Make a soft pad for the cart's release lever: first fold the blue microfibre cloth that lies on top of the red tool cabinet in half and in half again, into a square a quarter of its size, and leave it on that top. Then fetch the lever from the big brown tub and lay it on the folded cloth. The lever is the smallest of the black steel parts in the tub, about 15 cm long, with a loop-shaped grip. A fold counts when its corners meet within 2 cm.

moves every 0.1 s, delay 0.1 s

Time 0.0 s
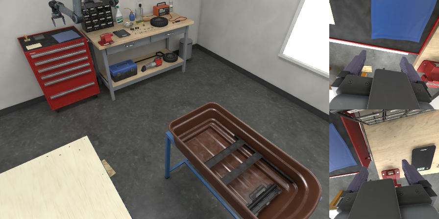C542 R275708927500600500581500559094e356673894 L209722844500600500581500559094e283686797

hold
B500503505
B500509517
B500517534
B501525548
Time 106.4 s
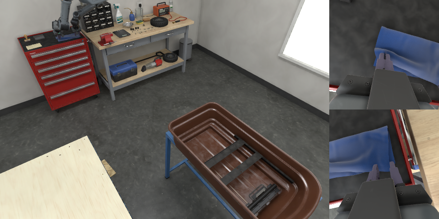C542 R238761871474585545586500550032e312676896 L191762850467585541578500562003e260689759

R499503501501503500497
R498505501502506501495
R497508500503507502500
R497510502503507501500
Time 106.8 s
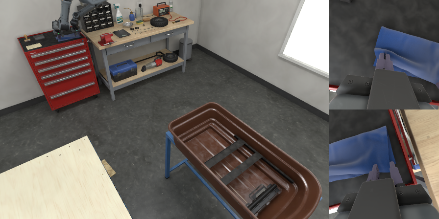C542 R237763872476584548589500545032e311676894 L191762850467585541578500562003e260689759

R498508501502505501500
R499505500
R500503500 L500501500
R500501501
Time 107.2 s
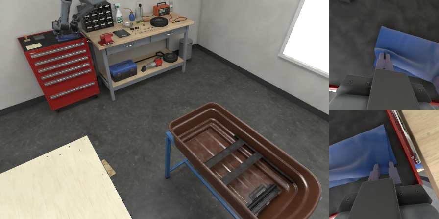C542 R237766872478582552592500540027e309676890 L191762850467585541578500562003e260689759

hold
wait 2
R500502500
R500503500
R500503500
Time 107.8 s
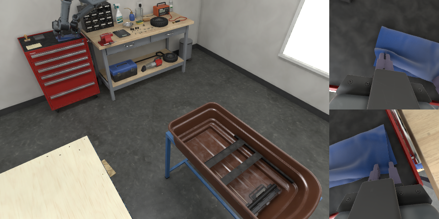C542 R236767872477583552592500540027e309676890 L191762850467585541578500562003e260689759

hold
R501503500
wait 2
R500503500500500500490
R499503499
R498503499499500500490
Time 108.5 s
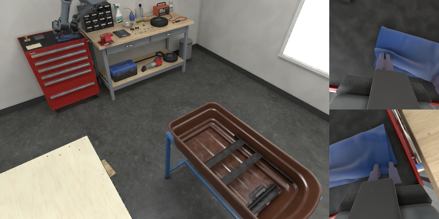C542 R236767872477582552592500540027e309676889 L191762850467585541578500562003e260689759

R497503498
R497503498
R498503499500500499492
R499503499500500499492
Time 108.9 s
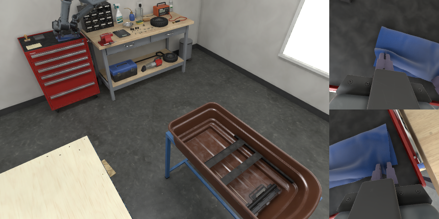C542 R235767872477583552592500540017e308676888 L191762850467585541578500562003e260689759

R500503499500500500495
hold
R500503500
hold
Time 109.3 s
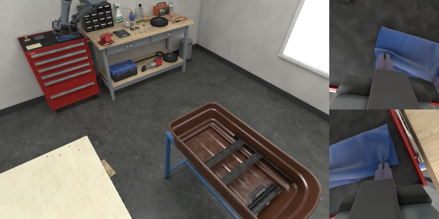C542 R234767871477582552592500540004e307676887 L191762850467585541578500562003e260689759

hold
R500499500 L500498501
R500494501 L500496503
R499490505500499500500 L500494505
R497488509500498500500 L499493507499501500500
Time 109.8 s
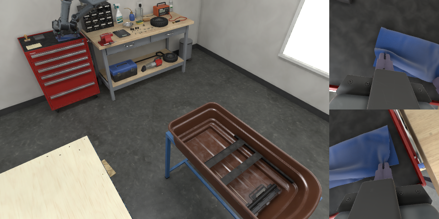C542 R234765872477583551592500540004e308676888 L191761851467585541578500562003e260689759

R496488512500498500500 L498493509
R496490514500498500500 L498494510500500500500
R497493512500498500500 L499496508
R498495509500498500500 L499497506
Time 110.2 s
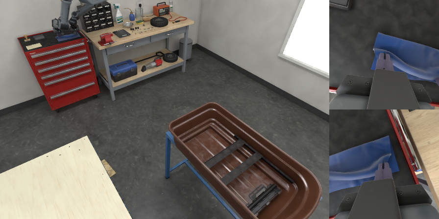C542 R233760876476583551590500543004e309675894 L190759854468585541579500562003e259689762

R498497505 L499498503
hold
hold
L500500500
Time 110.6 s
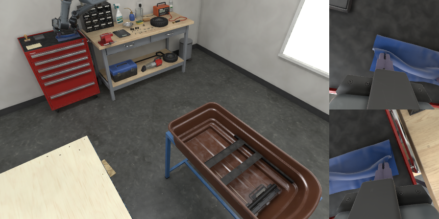C542 R232759879475583550590500544004e310674896 L190758856468585541579500562003e258689763

R500499500 L499499501
R498494503500499500500 L498495503
R495487508 L496489505
R491477515501498499500 L492481510
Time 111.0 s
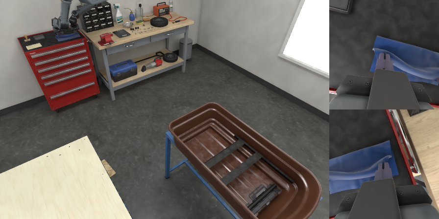C542 R231757880475583550589500545004e310674897 L189756857468585541579500562003e258689764

R487469519501497499500 L489474513
R486466522500497500500e500493513 L488470515
R486468522500497500500 L488472517
R483475525501496500500 L485479521501500500500
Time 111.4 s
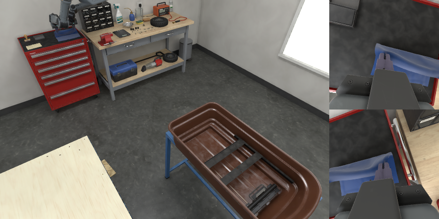C542 R226744888473583549587500549004e311672902 L184744863468585541579500562003e255687768

R480484528501496500500 L481486525502500501500
R479494531500497500500 L479495529504500503500
R479503530500497500500 L479503530505500504500
R485512522502498501500 L484512523505501504500
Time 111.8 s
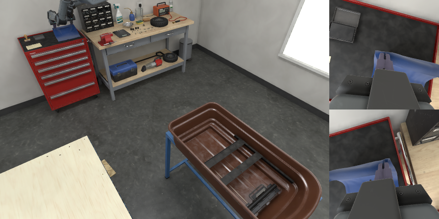C542 R217738901471582548585499553004e307666907 L175740874465583544578500562003e249683778

R494517509502499502500 L491518511505500504500
R506516491501500502500e500501498 L503518493
R517513477500501500500e505508496 L513513479499500500500
R522510468499502499500 L519509470497500498500
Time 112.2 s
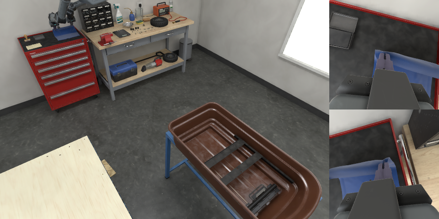C542 R216744902469581550585500553004e305663907 L174746876462579548578500562003e247681782

R523509467498503499500 L521507468496500497500
R521511470498502499500 L519510472496501497500
R518515475 L515513476497501497500
R516517478 L514515478498500498500
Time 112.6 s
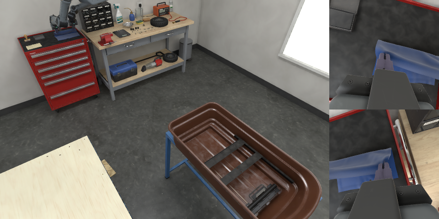C542 R226749889471582549586500551004e310670904 L182750864466583544579500562003e254686770

R515518480 L513516479498500498500
R512514485 L510513484
R508509491 L505507490499500499500
R504505496 L502504496
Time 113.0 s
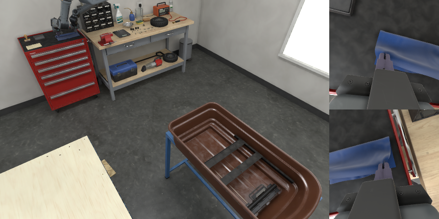C542 R232756881471582549586500551004e312673900 L188756856468585542579500562003e258689764

hold
L499500500
hold
R500500500 Le495498497
Re497498499 Le487494493
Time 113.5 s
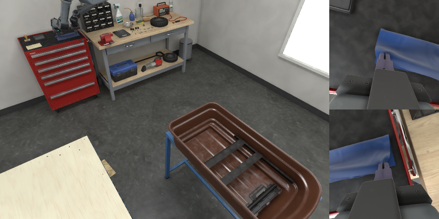C542 R232757880471582549586500551004e312674900 L188757855468585541579499562003e258689763

Le480490491
Le477488490
Le476487491
Le476485493
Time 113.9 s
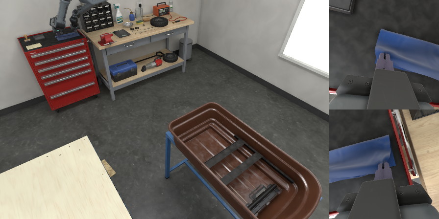C542 R232757880471582549586500551004e311673900 L188757855468585541579500562003e251685760

Le477484495
Le477484496
Le477483497
Le478483499
